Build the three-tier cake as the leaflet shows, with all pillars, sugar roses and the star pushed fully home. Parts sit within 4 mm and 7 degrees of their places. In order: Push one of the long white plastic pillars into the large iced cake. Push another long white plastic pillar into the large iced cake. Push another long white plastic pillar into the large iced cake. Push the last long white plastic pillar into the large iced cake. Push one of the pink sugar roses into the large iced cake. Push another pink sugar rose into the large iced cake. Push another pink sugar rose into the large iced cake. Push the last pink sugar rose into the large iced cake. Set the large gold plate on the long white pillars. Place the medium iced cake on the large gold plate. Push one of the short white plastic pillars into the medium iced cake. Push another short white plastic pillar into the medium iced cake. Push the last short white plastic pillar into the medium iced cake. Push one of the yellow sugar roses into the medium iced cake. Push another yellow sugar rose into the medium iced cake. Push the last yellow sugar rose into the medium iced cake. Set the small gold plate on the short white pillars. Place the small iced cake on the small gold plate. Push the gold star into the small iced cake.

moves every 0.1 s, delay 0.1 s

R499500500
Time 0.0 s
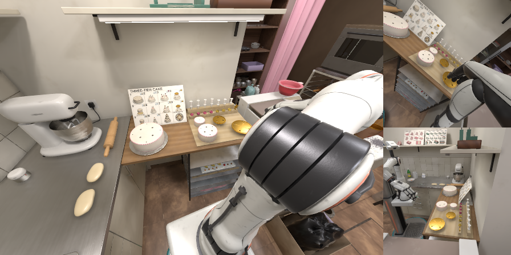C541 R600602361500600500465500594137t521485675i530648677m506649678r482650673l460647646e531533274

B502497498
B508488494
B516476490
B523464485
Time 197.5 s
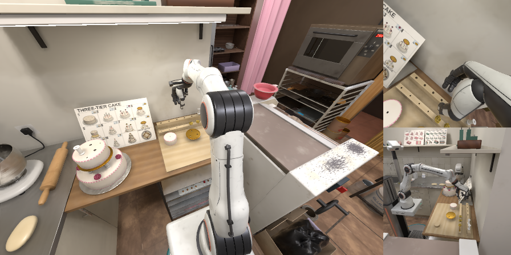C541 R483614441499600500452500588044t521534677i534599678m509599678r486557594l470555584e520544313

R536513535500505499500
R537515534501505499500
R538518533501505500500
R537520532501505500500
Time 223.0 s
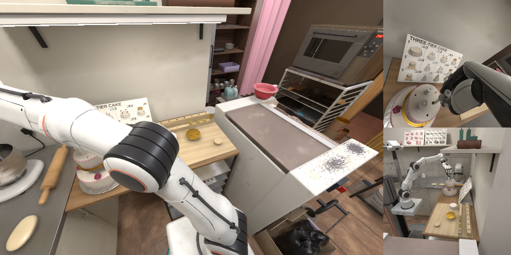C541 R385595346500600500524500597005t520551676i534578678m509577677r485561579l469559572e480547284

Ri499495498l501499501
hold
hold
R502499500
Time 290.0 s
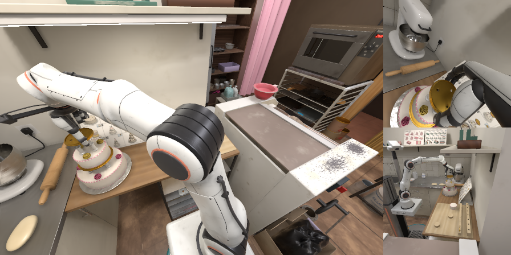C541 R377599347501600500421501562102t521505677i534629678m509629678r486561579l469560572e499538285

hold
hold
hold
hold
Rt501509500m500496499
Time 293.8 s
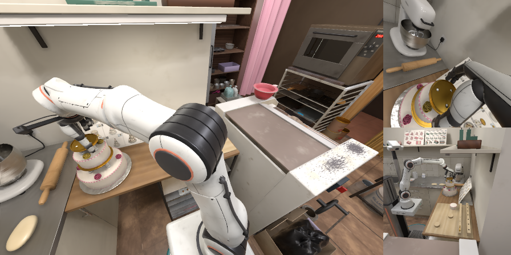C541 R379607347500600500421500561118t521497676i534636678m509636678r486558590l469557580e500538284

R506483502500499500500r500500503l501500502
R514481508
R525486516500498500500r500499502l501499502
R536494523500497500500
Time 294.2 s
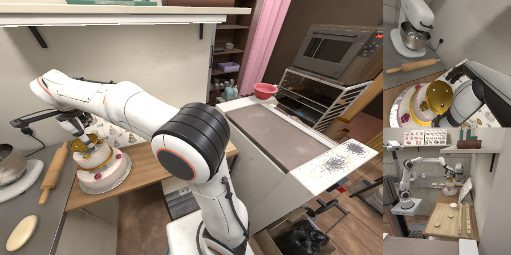C541 R382600350500600500420500560118t521497676i534636678m509636678r486558593l470557582e504536284

R543503528500496500500
R546507529499495500500l500499501
R546510529499495500500
R546512529500495500500
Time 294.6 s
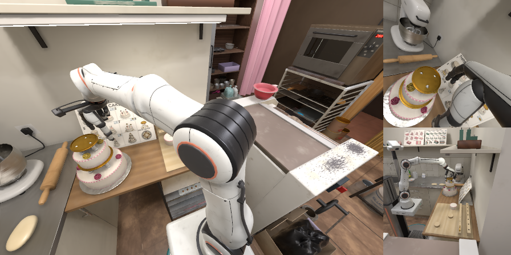C541 R400602362500600500416500554118t521497676i534636678m509636678r486557594l470555584e512534283

R545515529500495500500
R546518530500495499500
R544519530500496499500
R542519529500496499500
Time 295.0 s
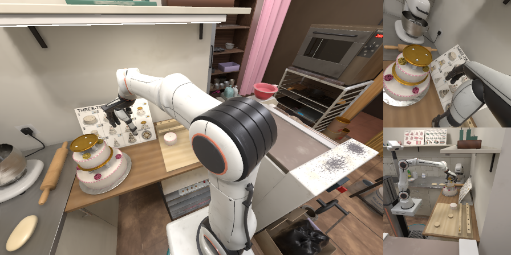C541 R420610375500600500412500547118t521497676i534636678m509636678r486557594l470555584e516534284

R542521528500495499500
R541523524500495499500
R540525522501495499500
R539526524501495499500
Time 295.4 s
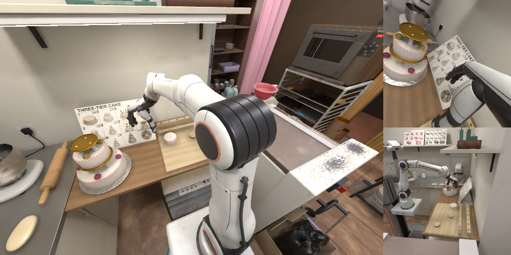C541 R437620387500600500408500540118t521497676i534636678m509636678r486557594l470555584e517535290

R538528525500495500500
R538532525500495500500
R536533523500496499500
R531531522500496499500
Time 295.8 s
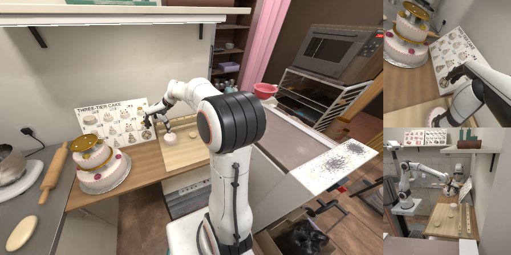C541 R454633398500600500405500533118t521497676i534636678m509636678r486557594l470555584e518538300

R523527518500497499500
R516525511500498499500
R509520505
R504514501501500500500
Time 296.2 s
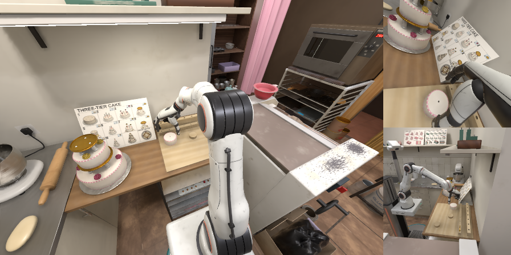C541 R462645405500600499404500529118t521497676i534636678m509636678r486557594l470555584e518542308

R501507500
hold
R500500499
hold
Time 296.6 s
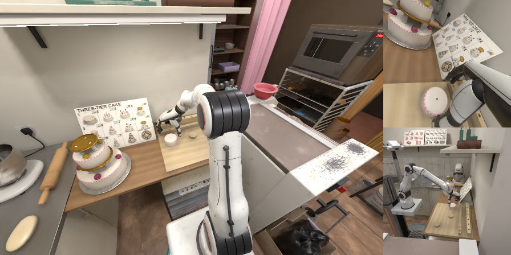C541 R463648405500600500404500529118t521497676i534636678m509636678r486557594l470555584e518542309

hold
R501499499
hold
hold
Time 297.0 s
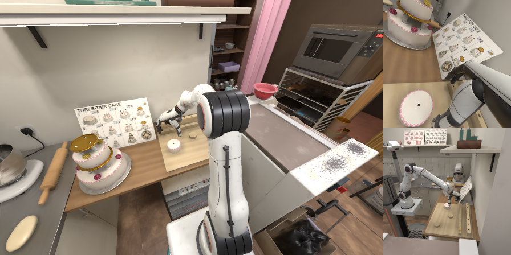C541 R463648405500600500404500529118t521497676i534636678m509636678r486557594l470555584e518542309

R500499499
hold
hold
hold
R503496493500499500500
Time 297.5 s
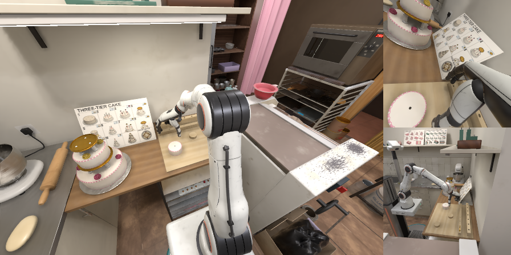C541 R463648405500600500404500529118t521497676i534636678m509636678r486557594l470555584e518542309

R506493487500498500500
R511489477500497500500
R515488469500496500500
R517490466500494500500
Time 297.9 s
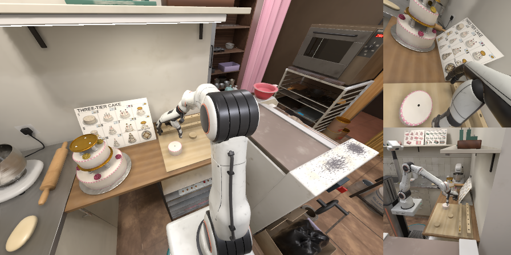C541 R467644396500600501403500524118t521497676i534636678m509636678r486557594l470555584e520538300

R516495467499494500500
R513504474499495499500
R509511482499496499500
R505513490
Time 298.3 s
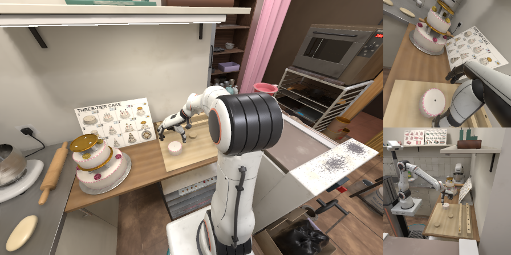C541 R472646385500600501401500517118t521497676i534636678m509636678r486557594l470555584e523535293

R503509497499499500500
R501505500
hold
hold
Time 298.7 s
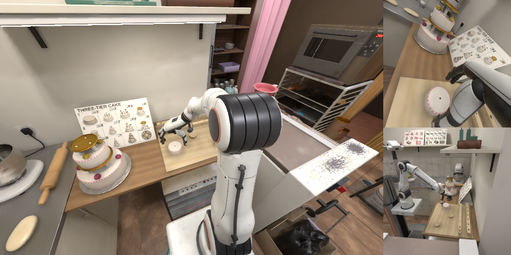C541 R473648384500600501401500516118t521497676i534636678m509636678r486557594l470555584e522536294

hold
R501506499
R501513499
R501519499
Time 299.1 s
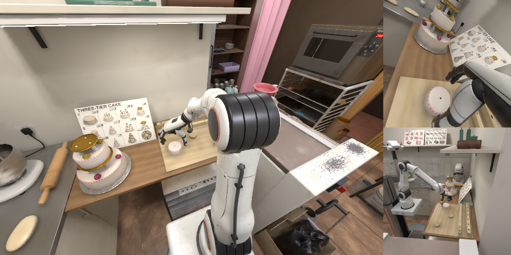C541 R473651384500600500401500516118t521497676i534636678m509636678r486557594l470555584e522536296

R501520499500500500500
R501517498
R500512498
R500505499
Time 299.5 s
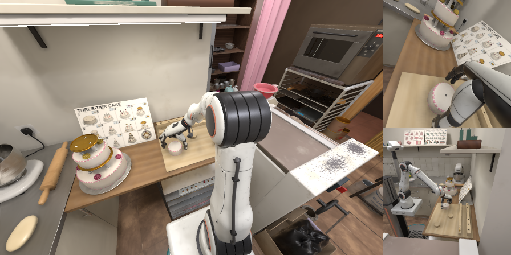C541 R473659384500600500401500516118t521497676i534636678m509636678r486557594l470555584e521537299

hold
hold
Rt500504500i500496500m500497500
Rt500510500i500490500m500491500
R501500499t500513500i500486500m500488500
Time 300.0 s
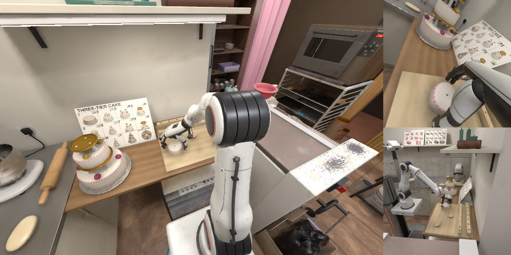C541 R473659384500600500401500516109t522501676i534631678m509632678r486557594l470555584e521538300

Rt500513500i500486500m500488500
Rt500512500i500487500m500488500
R501499500t500511500i500487500m500488500
Rt500498500i499500500m500488500
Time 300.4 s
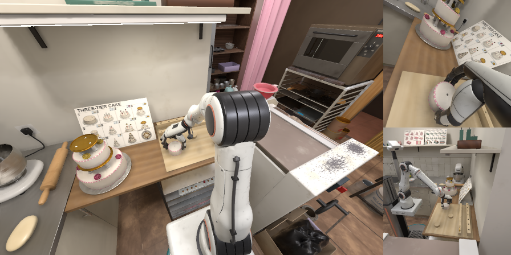C541 R473660384500600500401500516084t521512677i534617678m509618678r486557594l470555584e521538300

Rt500502500i499499500m500501500
Rt500508500i499499500m500502500r500501496l501501497
Rt500511500i500497500r500500496l501501496
Ri500496500m500498499r500500496
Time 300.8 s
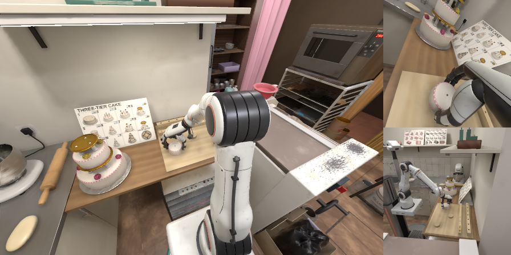C541 R473660384500600500401500516083t521513677i533617678m509618678r486557591l470556582e521538300

Ri500495500m500496499r500500496l501501496
R500499498r500500496
Rr500501496l500501497
R500498499r500501496l500501497
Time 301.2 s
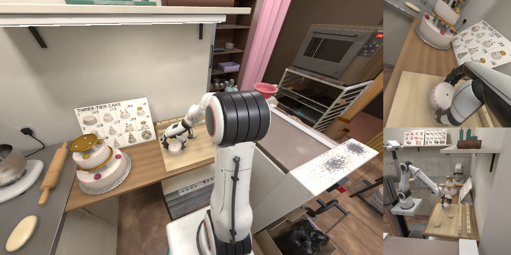C541 R473660384500600500401500516081t521514677i534616678m509617678r486557586l470557577e522537299

R500494499
R500489498t501506500m500498500r499501497l500501497
R498481497t501507500i500495500m500497500r499501497
R495473496
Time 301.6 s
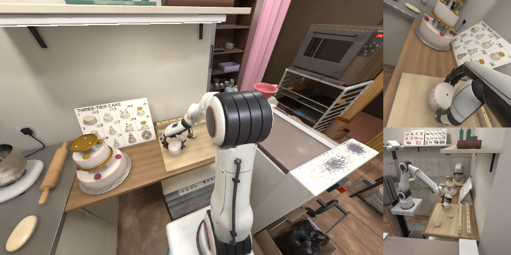C541 R472655383500600500401500516080t522515677i534615678m509616678r486558582l469559574e522537297

R489467495m500497500r500502498
R483464492
R475461489500501500500
R468460487
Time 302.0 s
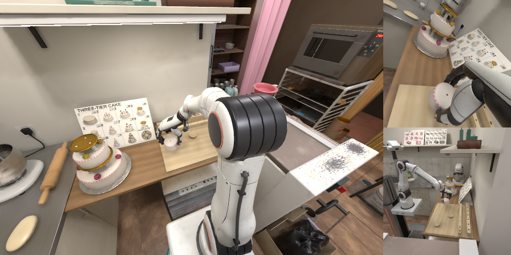C541 R465640380500600501401500517078t522515677i534614678m509615678r486560580l469559573e522534288

R465460485499501500500t500508500i499495500m500497500
R464460485
R462462484500501501500
R460464484500501501500
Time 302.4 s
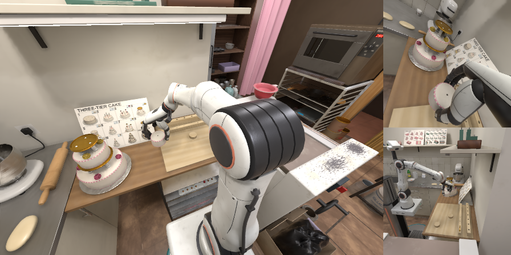C541 R448623373501600500402501518077t522516677i533614678m509615678r486560580l469559573e522533281

R460467484500501501500
R461469484500501501500
R462470485500501501500
R462469486500501501500
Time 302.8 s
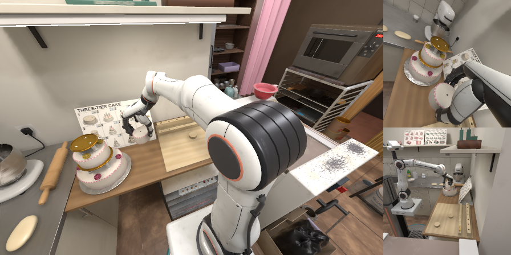C541 R430609367501600500402501520076t522517677i533613678m509614678r486560580l469559573e520533280

R461470486500501501500
R459471484
R457474483500501501500t501507499i500495499m500496499
R456476483
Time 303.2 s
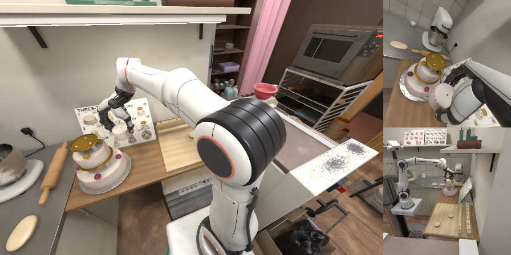C541 R412598360502600500402502522075t522518677i533613678m509614678r486560580l469559573e515534283

R456478481500501502500
R456480481500501502500
R456482482
R459487485500501501500
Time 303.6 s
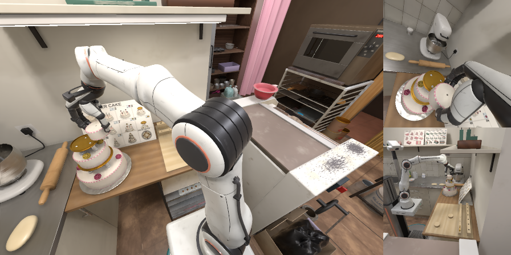C541 R392589352502600500403502523074t522518676i534612678m509613678r486560580l469559573e506536287

R464496487
R471504488
R483511492
R493513496501500502500
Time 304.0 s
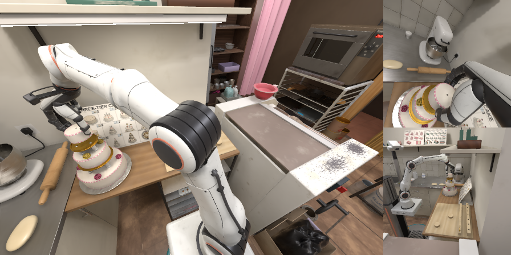C541 R379591347502600500403502524073t522518676i534612678m509613678r486560580l469559573e498539289

R499512499
R501508500
hold
R502500500
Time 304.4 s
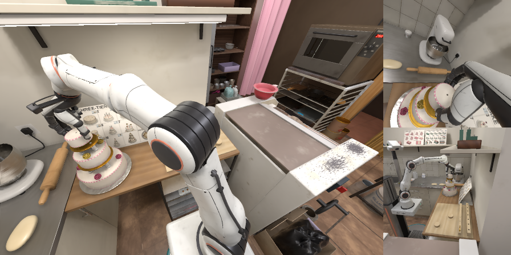C541 R378595347501600500403500524073t522518676i534612678m509613678r486560580l469559573e498539289

hold
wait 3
Rt499507500i500495500m500496500
hold
hold
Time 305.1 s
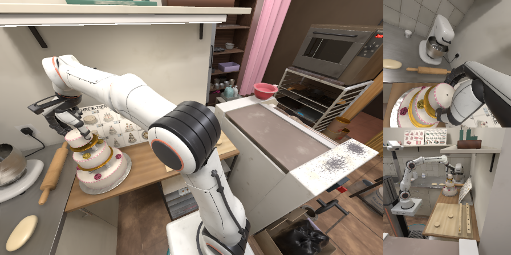C541 R378595347500600500403500524073t522518677i534611678m509612678r486560580l469559573e498539289

hold
hold
R502499499
R501501499501500500500
R500502498502500500500
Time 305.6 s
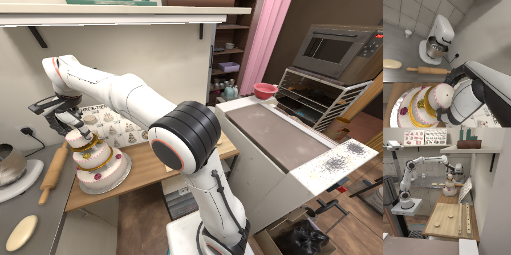C541 R378596347500600501403500524072t521518677i534611678m509612678r486560580l469559573e498539289

R500503498
R501503498t501508500m500497499
R502503499
R502503499
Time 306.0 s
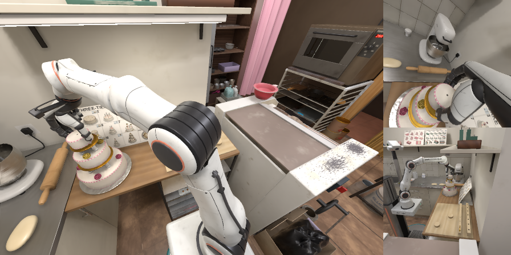C541 R377598347501600502403500524072t521519677i534611678m509612678r486560580l469559573e499539288

R502502500
R501501500
R501498499
hold
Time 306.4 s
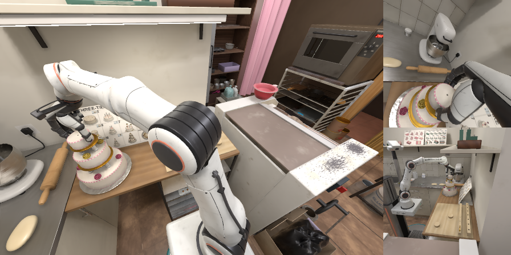C541 R377598347501600502403500524071t522519677i534611678m509612678r486560580l469559573e498539288

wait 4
R502499500t501504500i500498500m500499500
Rt500501500i500499500m500499500
Rt500499500i500501500m500501500
Rt500498500i500502500m500502500
Rt500498500i500502500m500502500
Rt500497500i500503500m500503500
Rt500493500i500509500m500508500r500498503l500498503
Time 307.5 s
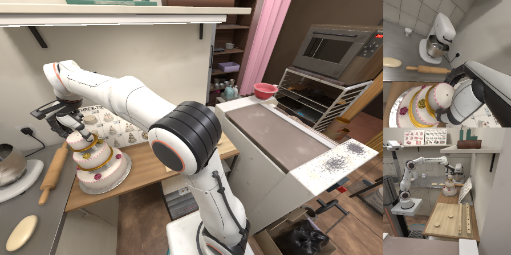C541 R377598347500600502403500524077t522516677i534614678m509615678r486560580l469559573e499539288

Rt500489500i500513500m500512500r500498506l500498505
Rt500490500i500512500m500512500r500499504l500499504
Rr500499508l502497504
Rl501498504
